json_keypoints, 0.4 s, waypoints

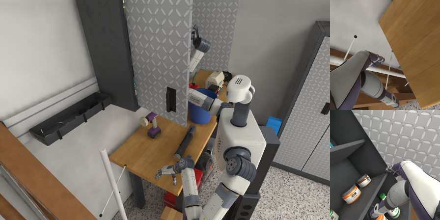R 346 -529 819, 79 -58 -21, -52 -81 27, 96, tips 15 -12 123, 21 106 124, 4 106 125, -13 107 122, -28 104 102. L 428 77 92, 15 19 -97, -92 40 -6, 96, tips 15 12 123, 21 -106 124, 4 -106 125, -13 -107 122, -28 -104 102. Base. Camera 326 777 1117, 11 -82 -57, -99 -11 -3
{"right": {"points": [250.6, -459.8, 843.7, 375.6, -481.7, 803.2, 315.4, -575.8, 834.5], "thumb": [15.0, -12.0, 123.1], "index": [21.1, 105.7, 124.2], "middle": [4.0, 106.2, 125.3], "ring": [-12.5, 106.7, 121.6], "little": [-28.1, 104.4, 102.2]}, "left": {"points": [409.5, 53.8, 207.9, 374.5, 100.1, 87.9, 480.7, 54.1, 95.2], "thumb": [15.0, 12.0, 123.1], "index": [21.1, -105.7, 124.2], "middle": [4.0, -106.2, 125.3], "ring": [-12.6, -106.9, 121.5], "little": [-28.2, -104.4, 102.2]}, "base": [0.0, 0.0, 0.000]}

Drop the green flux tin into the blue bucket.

{"right": {"points": [248.8, -459.8, 843.1, 373.9, -481.3, 802.5, 314.1, -575.6, 833.8], "thumb": [14.9, -11.9, 123.1]}, "left": {"points": [408.7, 53.7, 208.9, 373.3, 99.5, 88.9, 479.7, 54.0, 96.2]}, "base": [-6.4, -14.0, 0.168]}
